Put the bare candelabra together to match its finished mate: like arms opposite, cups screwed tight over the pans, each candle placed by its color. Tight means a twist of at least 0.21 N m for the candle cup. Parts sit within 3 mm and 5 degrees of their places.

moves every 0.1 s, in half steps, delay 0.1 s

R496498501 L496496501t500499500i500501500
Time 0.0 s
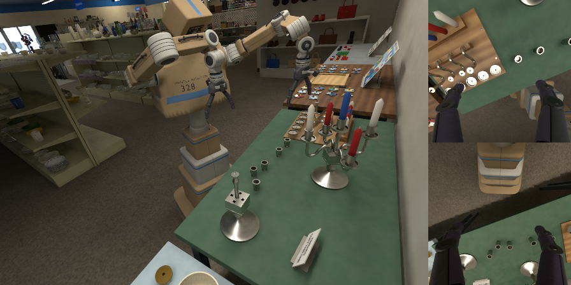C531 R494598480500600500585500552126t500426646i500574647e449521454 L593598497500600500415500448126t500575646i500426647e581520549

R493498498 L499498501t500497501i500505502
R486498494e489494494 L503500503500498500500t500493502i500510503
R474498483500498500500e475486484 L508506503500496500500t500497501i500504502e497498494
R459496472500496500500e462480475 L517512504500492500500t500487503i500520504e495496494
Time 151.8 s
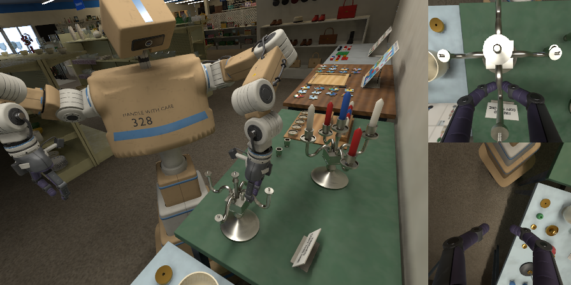C531 R376593356500600499593499464036t500473646i500526646e326513375 L514616361489599507554500584005t500511646i500489646e538527406

L500508503
L500506503
L500506503
L500506503
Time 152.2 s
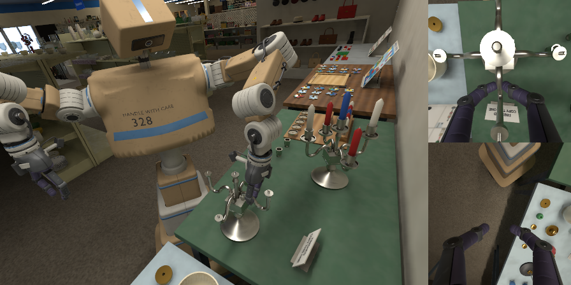C531 R376593356500600499593499464036t500473646i500526646e326513375 L514619361489599507554500584005t500511646i500489646e538529405

L500504503
L500502503
L500502503
L500502503
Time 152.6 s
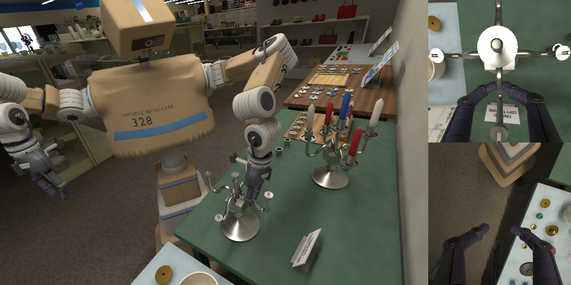C531 R376593356500600499593499464036t500473646i500526646e326513375 L514620361489599507554500584005t500511646i500489646e538530405

hold
L500500503
L500502503
hold
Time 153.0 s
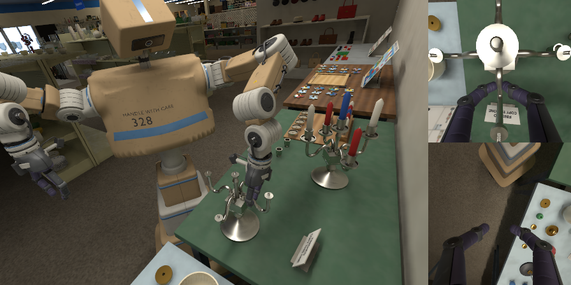C531 R376593356500600499593499464036t500473646i500526646e326513375 L514621361489599506554500584005t500511646i500489646e538530405

L500496503
hold
hold
L500498503
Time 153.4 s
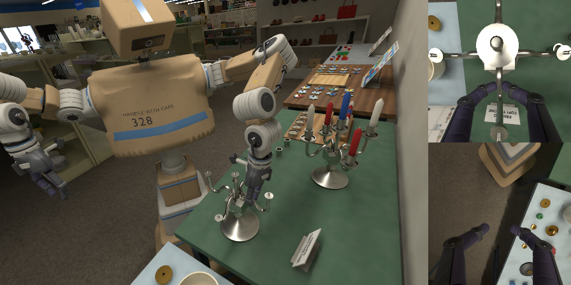C531 R376593356500600500593499464036t500473646i500526646e326513375 L514620361489599507554500584005t500511646i500489646e538530405

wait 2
Lt500484492i500523489
Lt500494498i500508497
Lt500501500i500499500
Lt500503500i500497500
Lt500505500i500495500
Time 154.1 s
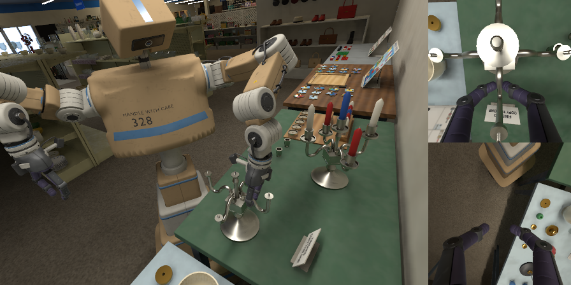C531 R376593356500600499593499464036t500473646i500526646e326513375 L514620361489599507554500584009t500513646i500487647e538530405

Lt500506500i500494500
Lt500505500
Lt500502500i500498500
Lt500505500i500495500
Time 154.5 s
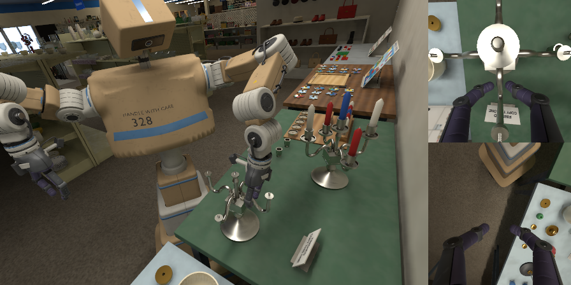C531 R376593356500600499593499464036t500473646i500526646e326513375 L514621361489599507554500584021t500519646i500482647e538530405

Lt500506500i500494500
Li500495500
hold
hold
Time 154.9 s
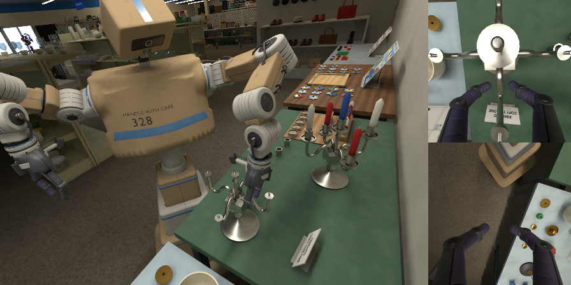C531 R376593356500600499593499464036t500473646i500526646e326513375 L514621361489599507554500584032t500525646i500476647e538530405

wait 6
L501498504
hold
hold
hold
L501490501
L501482501i500499500
L503468503
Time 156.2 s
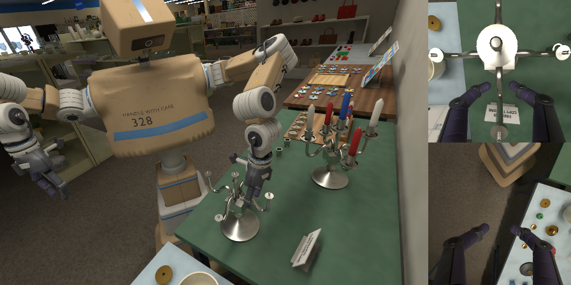C531 R376593356500600500593499464036t500473646i500526646e326513375 L514619361489599506554500584032t500525646i500476647e538529405

L503454503t500501500i500498500
L503442503
L501436501500502500500t500502500
L501444504500510497500
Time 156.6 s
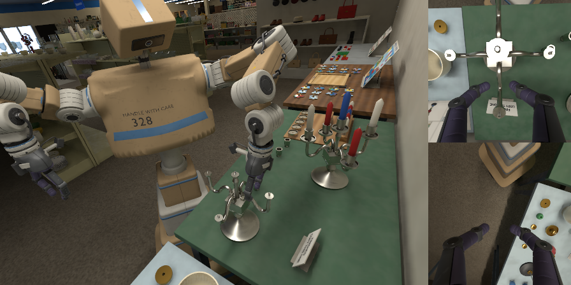C531 R376593356500600499593499464036t500473646i500526646e326513375 L515610361489599506554501584034t500526646i500475647e538525407

L501454507497520497500t500502500i500498500
L501464513496528496500
L502472514496534496500t500502500
L502476514496536496500
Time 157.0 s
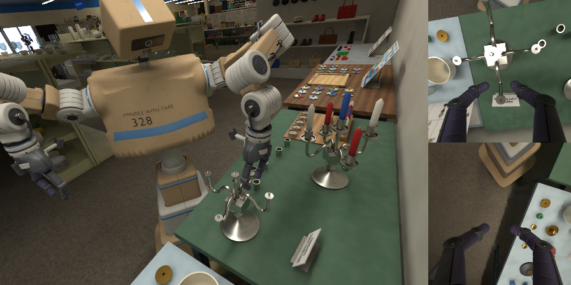C531 R376593356500600500593499464036t500473646i500526646e326513375 L515601362493600505567501575038t500528646i500473647e536518409

L501476513495536497500i500498500
L499476514495536497500t500501500e492474512
L501476516496536496500t500502500i500498500
L501476516496536496500
